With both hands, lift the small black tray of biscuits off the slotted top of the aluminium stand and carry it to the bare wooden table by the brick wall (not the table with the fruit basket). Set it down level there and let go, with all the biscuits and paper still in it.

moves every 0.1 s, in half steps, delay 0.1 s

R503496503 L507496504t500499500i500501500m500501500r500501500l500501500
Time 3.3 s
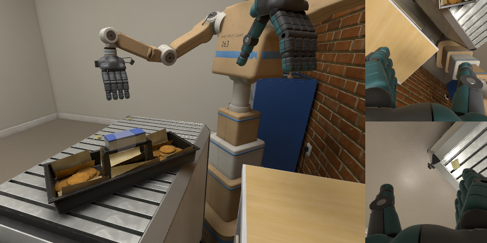C520 R412554503500600500548500412156t500404681i543593684m514593684r486593684l457593684e477509550 L559508391500600500452501587156t500597680i543407683m514407683r486407683l457407683e641452392

R507498496498502499500t500506500i500494500m500494500r500494500l500494500 L497498497499500502500t500494500i500506500m500506500r500506500l500506500
R516500483495504495500t500511500i500489500m500489500r500489500l500489500 L482500486500498506500t500488500i500512500m500512500r500512500l500512500
R527502470490506492500t500511500i500489500m500489500r500489500l500489500 L464502474501496512500t500488500i500512500m500512500r500512500l500512500
R536502457484508488500t500510499i500489500m500489500r500489500l500489500 L447504464500496515500t500490500i500511500m500511500r500511500l500511500
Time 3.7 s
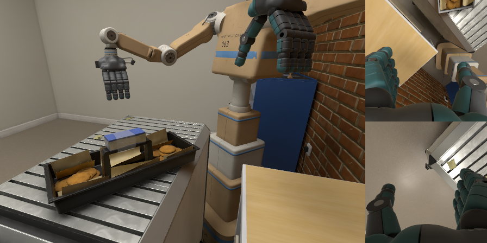C520 R414555500502600497546496412149t500411682i543585684m514585684r486585684l457585684e478509550 L555509388497600500451499587149t500589681i543415684m514415684r486415684l457415684e639459390

R544504449481510484500t500509499i500489500m500489500r500489500l500489500 L433508458498494517500t500490499i500511500m500511500r500511500l500511500
R549504444481510484500t500510499i500489499m500489499r500489499l500489499 L424512456501492518500t500490500i500511500m500511500r500511500l500511500
R553504441479512483500t500510499i500490499m500490499r500490499l500490499 L420516455500492516500t500490500i500511500m500511500r500511500l500511500
R554504436476512481500t500510500i500489500m500489500r500489500l500489500 L418520457500494516500t500490500i500511500m500511500r500511500l500511500
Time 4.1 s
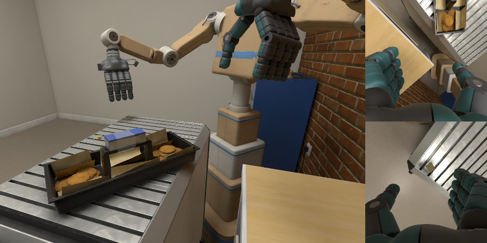C520 R424556487513598483538480410124t500422681i543572684m514572684r486572684l457572684e480511548 L539512378485599501447491584124t500578681i543428684m514428684r486428684l457428684e626479387

R554506438478512481500t500511500i500488500m500488500r500488500l500488500 L418524462500494515500t500490500i500511500m500511500r500511500l500511500
R555506436478512481500t500511500i500488500m500488500r500488500l500488500 L418528464502492514500t500490500i500511500m500511500r500511500l500511500
R555504436476512481500t500511500i500488500m500488500r500488500l500488500 L418532470501492512500t500490500i500511500m500511500r500511500l500511500
R557506435476514481500t500511500i500488500m500488500r500488500l500488500 L415536477501494510500t500490500i500511500m500511500r500511500l500511500
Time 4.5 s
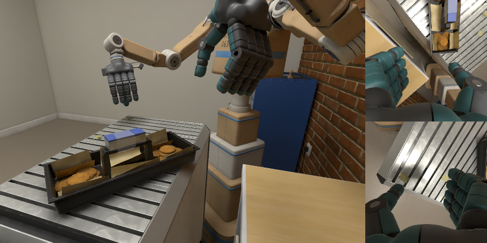C520 R435558472523591466525461411100t500433681i543559684m514559684r486559684l457559684e484515546 L520518369475597504444483581101t500568681i543441684m514441684r486441684l457441684e608494389

R557506435476514481500t500511500i500488500m500488500r500488500l500488500 L413538486502494508500t500490500i500511500m500511500r500511500l500511500
R555506436476512481500t500511500i500488500m500488500r500488500l500488500 L413540490504496507500t500490500i500510500m500510500r500510500l500510500
R554506438476512481500t500511500i500488500m500488500r500488500l500488500 L413542498503498505500t500490500i500505500m500505500r500505500l500505500
R554506438479512483500t500511500i500488500m500488500r500488500l500488500 L415544506503498503500t500490500i500504500m500504500r500504500l500504500
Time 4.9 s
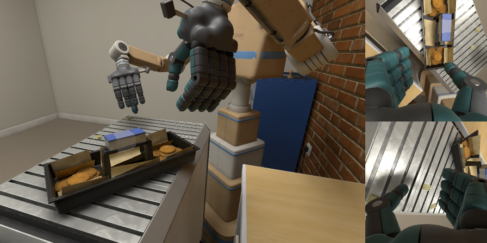C520 R448560456531580449510444418075t500444681i543545684m514545684r486545684l457545684e490521544 L501528365470595508443476579079t500558681i543453684m514453684r486453684l457453684e589502394

R553506441479512483500t500512500i500488500m500488500r500488500l500488500 L415542514501498504500t500499499
R555504440479512483500t500512500i500489500m500489500r500489500l500489500 L414542520501500502500t500491499i500506499m500506499r500506499l500506499
R548504448479510485500t500512500i500495500m500495500r500495500l500495500 L424538524502502499500t500497500i500501500m500501500r500501500l500501500
R542504454482508488500t500512500i500496500m500496500r500496500l500496500 L434530526500504500500t500495500
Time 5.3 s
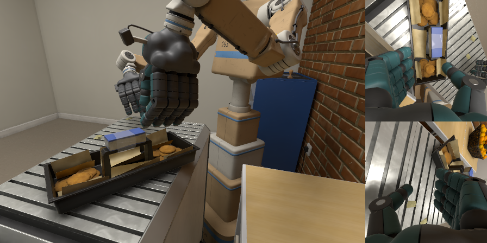C520 R459561442535567435494432427050t500455681i543531684m514531684r486531684l457531684e497526541 L482538368470595512444473578068t500551680i543457684m514457684r486457684l457457684e570504402

R534504464487508491500t500508500i500499500m500499500r500499500l500499500 L450522523500502500500t500493499i500501500m500501500r500501500l500501500
R525500477490506492500t500506498i500495499m500495499r500495499l500495499 L466514519500502500500t500498500i500499500m500499500r500499500l500499500
R516498490t500503500i500499500m500499500r500499500l500499500 L483506513
Rt500503499i500499500m500499500r500499500l500499500 L494500508
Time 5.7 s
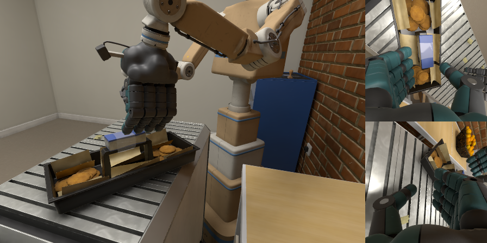C520 R465562434536559428486427433038t500464680i543528683m514528683r486528683l457528683e503529539 L472544372472595514446472579064t500547680i543457684m514457684r486457684l457457684e559502408

Rt500511497i500497499m500497499r500497499l500497499
Rt500502500i500501500m500501500r500501500l500501500
Rt500503500i500499500m500499500r500499500l500499500
Rt500506499i500497500m500497500r500497500l500497500
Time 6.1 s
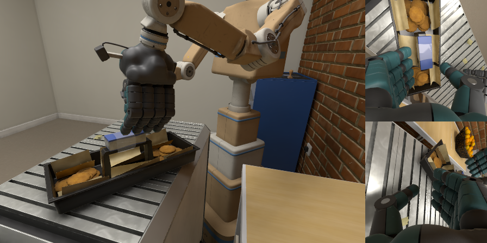C520 R465562434536558428486427434033t500469680i543527683m514527683r486527683l457527683e504530539 L471544373471595513446472579065t500547680i543456684m514456684r486456684l457456684e558502408

Rt500500501i500501500m500501500r500501500l500501500
R503492505
hold
hold
hold
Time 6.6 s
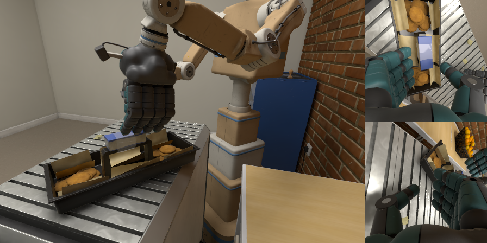C520 R466562434536559428486427434033t500470680i543528683m514528683r486528683l457528683e504530539 L471544372471595513446472579065t500547680i543456684m514456684r486456684l457456684e558502408

L495508505498498501500
L489522507
L485534512500498500500
L484538510
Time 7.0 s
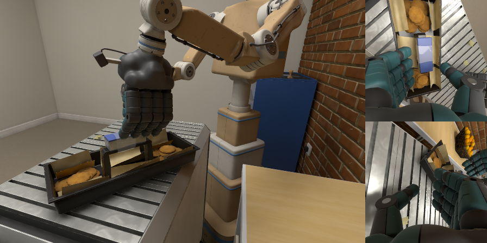C520 R466562434536559428486427434033t500469680i543528683m514528683r486528683l457528683e504530539 L469549373471595513445473579065t500547680i543456684m514456684r486456684l457456684e556503410

L488536509
L492530508
L496520507
L498512507
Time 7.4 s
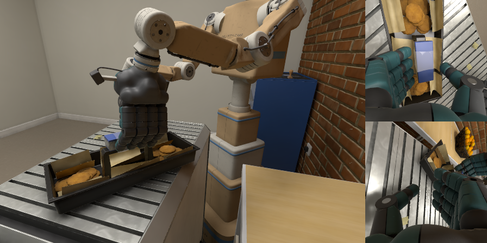C520 R466562434536559428486427434033t500469680i543528683m514528683r486528683l457528683e504530539 L466557374471595513445473579065t500547680i543456684m514456684r486456684l457456684e555503412

hold
R503496503 L502498506
hold
hold
Lt500497500i500503500m500503500r500503500l500503500
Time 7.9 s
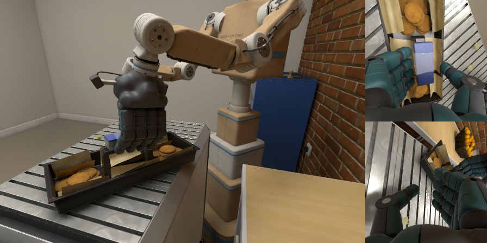C520 R466562434536559428486427434033t500469680i543528683m514528683r486528683l457528683e504530539 L466558374471595513445473579065t500547680i543456684m514456684r486456684l457456684e554504413

Lt500495500i500505500m500505500r500505500l500505500
Li500505500m500505500r500505500l500505500
Lt500495500i500505500m500505500r500505500l500505500
Lt500495500i500505500m500505500r500505500l500505500
Lt500495500i500505500m500505500r500505500l500505500
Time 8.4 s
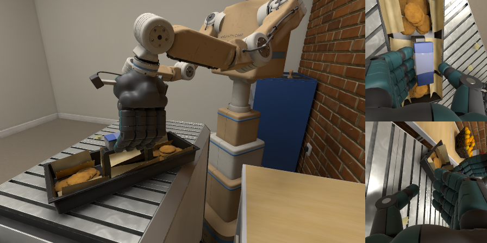C520 R466562434536559428486427434033t500469680i543528683m514528683r486528683l457528683e504530539 L466558374471595513445473579056t500543681i543461684m514461684r486461684l457461684e554504413

L503494505t500495500i500505500m500501500r500499500l500505500
Lt500495500i500506500m500499500r500498500l500506500
Lt500494500
Lt500494500i500506500l500506500
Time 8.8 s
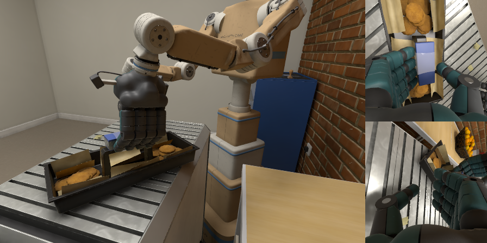C520 R466562434536559428486427434033t500469680i543528683m514528683r486528683l457528683e504530539 L466558374471595513445473579047t500538681i543465684m514465684r486465684l457465684e554504413

Lt500494500
Lt500494500
Lt500494500i500506500l500506500
Lt500494500
Lt500495498i500503499m500503499r500503499l500503499
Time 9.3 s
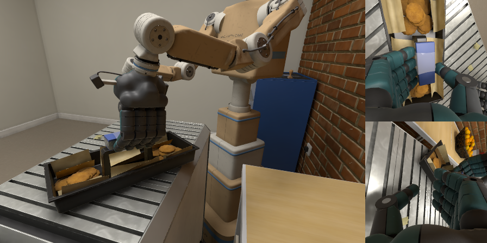C520 R466562434536559428486427434033t500469680i543528683m514528683r486528683l457528683e504530539 L466558374471595513445473579041t500532681i543465684m514465684r486465684l457465684e554504413

Lt500487495i500508498m500508498r500508498l500507498
Lt500478491i500512497m500512497r500512497l500511497
Lt500476491i500512497m500512497r500512497l500512497
Li500512497m500512497r500512497
hold
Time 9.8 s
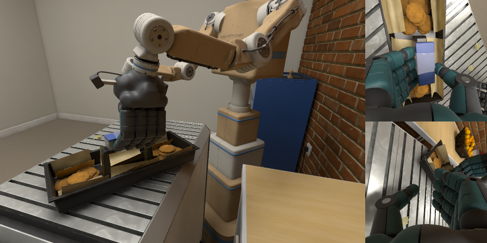C520 R466562434536559428486427434033t500469680i543528683m514528683r486528683l457528683e504530539 L466558374472595512444473579037t500529680i543466683m514466683r486466683l457466683e554504413

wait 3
L504492507
L504490509
L504490509
hold
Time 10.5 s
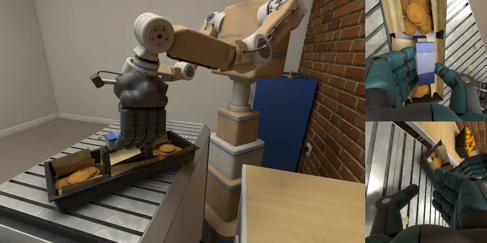C520 R466562434537559428486427434033t500469680i543528683m514528683r486528683l457528683e504530539 L466558375472595512444473579037t500529680i543466683m514466683r486466683l457466683e554505413

hold
hold
hold
L503494503500498500500
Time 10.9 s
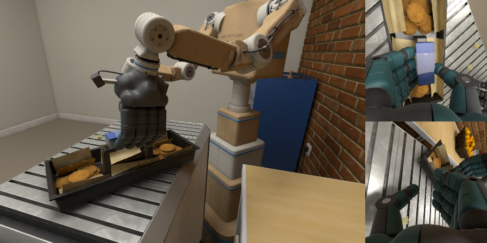C520 R466562434536559428486427434033t500469680i543528683m514528683r486528683l457528683e504530539 L466558375471595512445473579037t500529679i543466683m514466683r486466683l457466683e555505413

L503496505500494500500
L504498507500490500500
L506498507500488500500
L506498507500484500500
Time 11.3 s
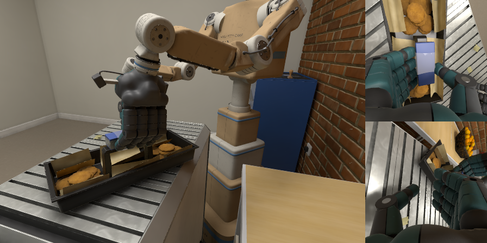C520 R466562434537559428486427434033t500469680i543528683m514528683r486528683l457528683e504530539 L466558375471595510441474576037t500529679i543466683m514466683r486466683l457466683e555506414

L504500507502478501500
L503500510502476501500
L503500510502478501500
L503500510502478501500
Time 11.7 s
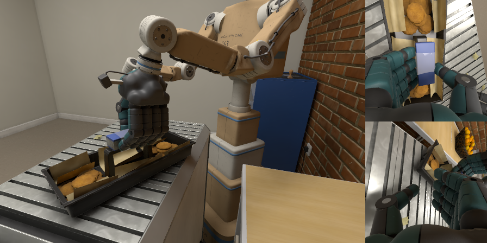C520 R466562434537558428486427434033t500469680i543528683m514528683r486528683l457528683e504530539 L466558376470595505429474566037t500529679i543467683m514467683r486466683l457467683e557510415

L504500509502476501500
L504500509502476501500
L504500509502478501500
L502500508502478501500
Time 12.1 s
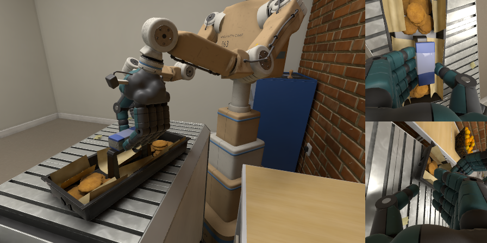C520 R466562434537558428486427434033t500469680i543528683m514528683r486528683l457528683e504530539 L466558377470595500419474553037t500529679i543467683m514467683r486467683l457467683e558513416

L502498508503476503500
L503498510503476503500
L503500510502476501500
L502500508501478502500
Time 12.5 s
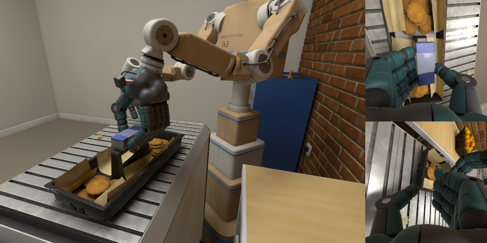C520 R466562434537559428486427434033t500469680i543528683m514528683r486528683l457528683e504530539 L467558378470595494410474536037t500529679i543467683m514467683r486467683l457467683e559516419

L502500508501482504500
L502500506503486503500
L502498506502488501500
hold
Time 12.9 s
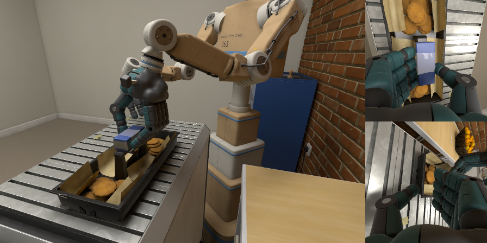C520 R466562434536559428486427434033t500469680i543528683m514528683r486528683l457528683e504530539 L467559378471595491407474527037t500529680i543467683m514467683r486467683l457467683e559517420

hold
L502498506501498504500
hold
hold
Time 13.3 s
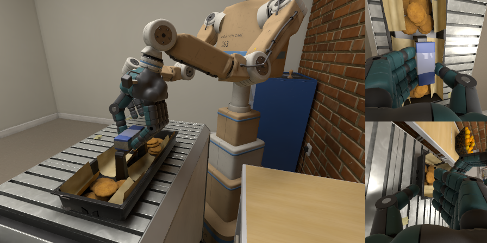C520 R466562434536559428486427434033t500469680i543528683m514528683r486528683l457528683e504530539 L467559378471595490407474525037t500529680i543467683m514467683r486467683l457467683e558517420

hold
hold
hold
hold
R507504496498502499500 Lt500480493i500511498m500511498r500511498l500510498
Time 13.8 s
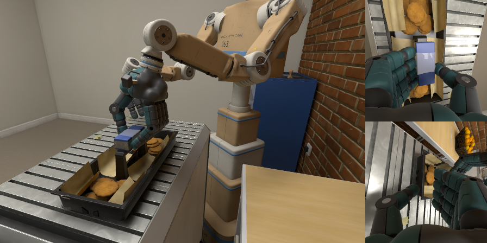C520 R466562434536559428486427434033t500469680i543528683m514528683r486528683l457528683e504530539 L467559378471595490407475525037t500529680i543467683m514467683r486467683l457467683e558517420

R511514487498504499500 L501498504505500503500t500491497i500505499m500505499r500505499l500504499
R515522477 L502498501513500501500t500501500i500499500m500499500r500499500l500499500
R516524475500502500500 L502496499520500497500t500501500
R514522474 L500496500524502496500t500501500i500498500m500498500r500498500l500498500
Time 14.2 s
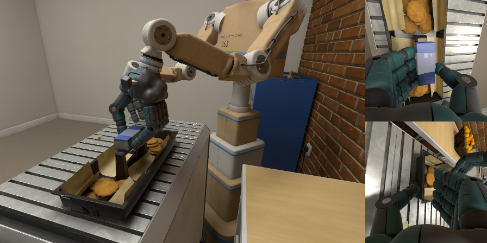C520 R467565431536557426484426435033t500469680i543528683m514528683r486528683l457528683e505530537 L467559378472596494407474524039t500531680i543466683m514466683r486466683l457466683e558515419

R512518476 L502494499526502495500t500501500i500498500m500498500r500498500l500498500
R509514479 L502492499521502494500t500503500i500496500m500496500r500496500l500496500
R510514483 L502490501515500496500t500514500i500490500m500489500r500489500l500491500
R509508487 L503490503510500497500t500518500i500490500l500490500
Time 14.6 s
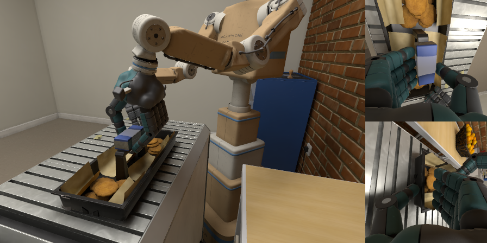C520 R470571425536558426484426434033t500469680i543528683m514528683r486528683l457528683e506527533 L466559377477596512406474521043t500533680i543464683m514464683r486464683l457464683e552504415

R509506494 Lt500513500i500494500m500494500r500494500l500494500
R506500498 Li500499500m500499500r500499500l500499500
hold
hold
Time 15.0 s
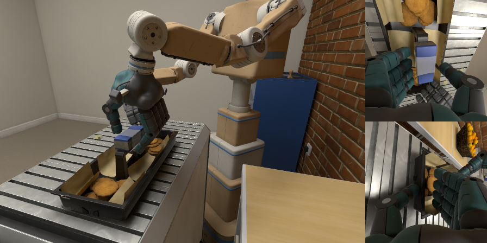C520 R471573422535558426484426434033t500469680i543528683m514528683r486528683l457528683e506526531 L466558377478596516405475520065t500546680i543455683m514455683r486455683l457455683e550501414

hold
hold
Rt500499500
hold
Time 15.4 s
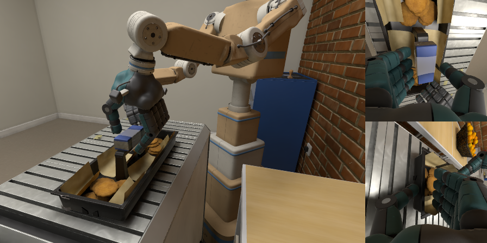C520 R471573422535558426484426434034t500469680i543528683m514528683r486528683l457528683e506526531 L466558377478596516405475520065t500547680i543456683m514456683r486456683l457456683e551501414

hold
hold
R504492507i500499500m500499500r500499500l500499500 Lt500499500i500501500m500501500r500501500l500501500
R506488513i500496500m500496500r500496500l500496500 Lt500495500i500505500m500505500r500505500l500505500
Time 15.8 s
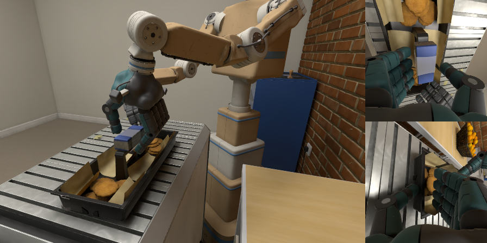C520 R471573422535558426484426434034t500468680i543528683m514528683r486528683l457528683e506526531 L466558377478596516405475520065t500547680i543456683m514456683r486456683l457456683e551501414

R505490511500502500500
Ri500496500m500496500r500496500l500496500 Li500505500m500505500r500505500l500505500
Ri500496500m500496500r500496500l500496500 Lt500495500i500505500m500505500r500505500l500505500
Ri500496500m500496500r500496500l500496500 L505496505i500505500m500505500r500505500l500505500
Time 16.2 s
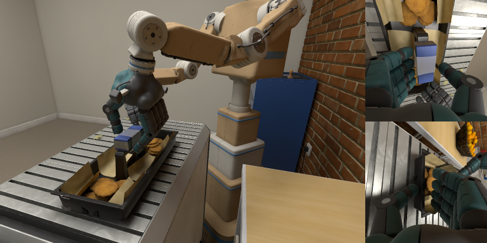C520 R471572423535558426483426435030t500468680i543524683m514524683r486524683l457524683e507528532 L466558377478596516405475520057t500543680i543461683m514461683r486461683l457461683e550501414

Ri500496500m500496500r500496500l500496500 Lt500496500i500505500m500505500r500505500l500505500
Ri500496500m500496500r500496500l500496500 Lt500496500i500505500m500505500r500505500l500505500
Ri500496500m500496500r500496500l500496500 Lt500496500i500505500m500505500r500505500l500505500
Ri500496500m500496500r500496500l500496500 Lt500496500i500505500m500501500r500499500l500505500
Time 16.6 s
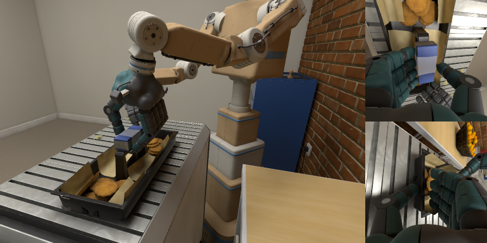C520 R471572423535558426483426435026t500468680i543519683m514519683r486519683l457519683e507528532 L467558377478596516405475520048t500540680i543466683m514466683r486466683l457466683e551501414

Ri500496500m500496500r500496500l500496500 Lt500496500i500499500m500499500r500499500l500505500
Ri500496500m500496500r500496500l500496500 L502494506t500496500l500505500
Ri500496500m500496500r500496500l500496500 Lt500496500
Ri500496500m500496500r500496500l500496500 Lt500496500r500498500
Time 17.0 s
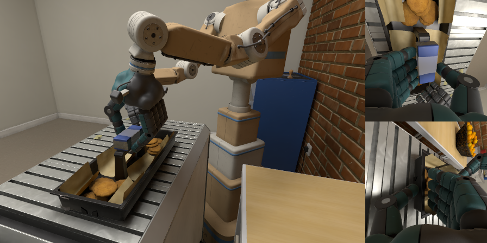C520 R471572423535558426483426435021t500468680i543515683m514515683r486515683l457515683e507528532 L466558377478596516405475520043t500536680i543467684m514467684r486467684l457467684e551501414

Ri500496500m500496500r500496500l500496500 Lt500496500
Ri500496500m500496500r500496500l500496500 Lt500501500
Ri500496500m500496500r500496500l500496500
Rt500502499i500501500m500501500r500501500l500501500 Lt500496499i500502499m500502499r500502499l500502499
Rt500511497i500498499m500498499r500498499l500498499 Lt500486497i500506499m500506499r500506499l500506499
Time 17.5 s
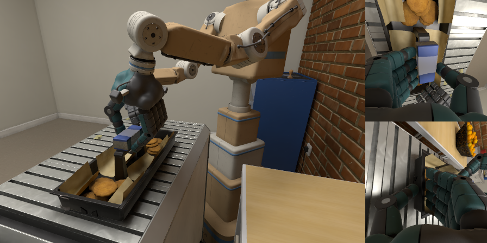C520 R471572423535558426483426435015t500468680i543509683m514509683r486509683l457509683e507528532 L466558377478596516405475520042t500535680i543467684m514467684r486467684l457467684e551501414

Rt500505500i500496500m500496500r500496500l500496500 Lt500477493i500510498m500510498r500510498l500510498
Ri500497501m500497501r500497501l500497501 Lt500476491i500511497m500511497r500511497l500511497
Rt500502501i500499501m500499501r500499501l500499501 Lt500476491i500511497m500511497r500511497l500511497
Rt500503500i500499500m500501500r500499500l500499500 Li500511497m500511497r500511497
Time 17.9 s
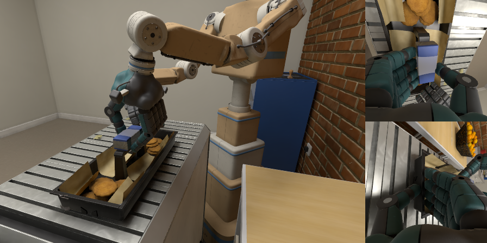C520 R471572423535558426483426435008t500473680i543507683m514507683r486507683l457507683e507528532 L466558377478596516405475520037t500531679i543469683m514469683r486469683l457469683e550501414

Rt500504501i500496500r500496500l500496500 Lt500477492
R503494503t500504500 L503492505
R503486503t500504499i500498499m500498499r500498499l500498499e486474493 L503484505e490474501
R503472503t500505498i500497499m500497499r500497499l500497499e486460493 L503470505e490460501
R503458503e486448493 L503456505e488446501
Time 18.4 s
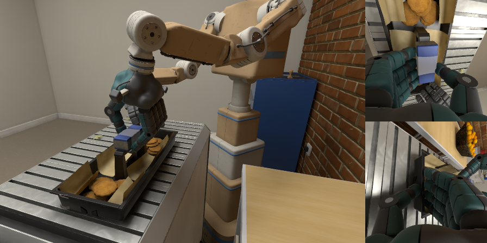C520 R471571423535558426483426434005t500475681i543506684m514506684r486506684l457506684e507527532 L466558377479596516405476520036t500531679i543469683m514469683r486469683l457469683e550500414

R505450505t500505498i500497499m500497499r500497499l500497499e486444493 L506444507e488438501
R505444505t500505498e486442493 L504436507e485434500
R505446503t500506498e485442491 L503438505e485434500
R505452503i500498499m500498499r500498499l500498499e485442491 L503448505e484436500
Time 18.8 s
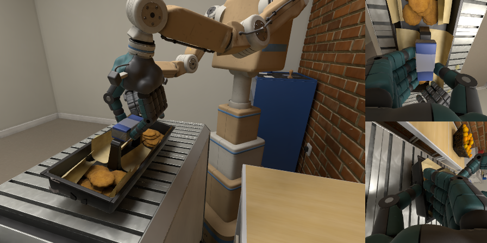C520 R471561423535558426483426435001t500477679i543504683m514504683r486504683l457504683e507518533 L467548377478596516405475520034t500529679i543469683m514469683r486469683l457469683e551491414

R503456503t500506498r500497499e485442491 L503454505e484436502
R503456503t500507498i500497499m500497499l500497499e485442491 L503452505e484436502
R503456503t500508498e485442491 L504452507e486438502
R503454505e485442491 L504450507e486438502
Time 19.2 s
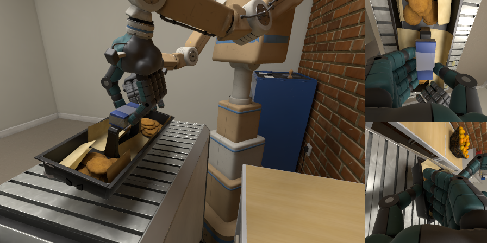C520 R471552423535558426483426434000t500478679i543504683m514504683r486504683l457504683e507509532 L466538377478596516405475520034t500529679i543469683m514469683r486469683l457469683e551482414

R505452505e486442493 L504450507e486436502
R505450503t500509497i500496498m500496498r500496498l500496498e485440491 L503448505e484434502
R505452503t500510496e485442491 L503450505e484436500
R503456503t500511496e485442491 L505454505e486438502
